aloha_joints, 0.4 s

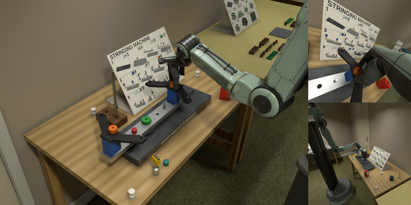R joints -22 7 97 -20 -72 34, 599 154 185, 0 0 -100, 98 -19 0, 14, tips 16 33 149, 23 77 151, 8 54 83, -13 51 74. Torso joints 819. Base. Camera -418 601 895, 76 -27 -59, -33 -94 1
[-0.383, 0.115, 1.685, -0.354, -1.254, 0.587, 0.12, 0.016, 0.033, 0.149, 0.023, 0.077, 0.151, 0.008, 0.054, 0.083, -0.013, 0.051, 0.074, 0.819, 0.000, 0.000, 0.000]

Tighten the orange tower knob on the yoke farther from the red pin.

[-0.384, 0.116, 1.686, -0.354, -1.257, 0.587, 0.17, 0.020, 0.028, 0.148, 0.020, 0.082, 0.150, 0.008, 0.054, 0.083, -0.013, 0.051, 0.073, 0.819, 0.000, 0.000, 0.000]
